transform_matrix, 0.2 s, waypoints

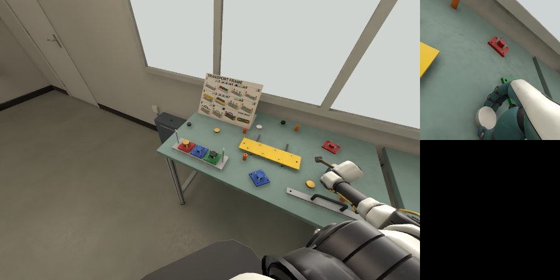R 244 -751 835, 0 0 -100, 41 -91 0, 33, tips 15 23 124, 23 71 125, 6 71 125, -10 40 64, -21 39 58. Base. Head -22 45. Camera 65 -38 1558, 66 -26 -71, -37 -93 0
matrix: 0.910 0.414 0.004 0.244 0.414 -0.910 0.001 -0.751 0.004 0.001 -1.000 0.835; gripper: 0.033; thumb: 0.015 0.023 0.124; index: 0.023 0.071 0.125; middle: 0.006 0.071 0.125; ring: -0.010 0.040 0.064; little: -0.021 0.039 0.058
base: 0.000 0.000 0.000
head: -0.383 0.786

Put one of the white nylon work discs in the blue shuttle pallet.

matrix: 0.910 0.414 0.004 0.245 0.414 -0.910 0.001 -0.751 0.004 0.001 -1.000 0.837; gripper: 0.017; thumb: 0.018 0.053 0.113; index: 0.022 0.054 0.120; middle: 0.006 0.057 0.119; ring: -0.010 0.040 0.061; little: -0.020 0.039 0.055
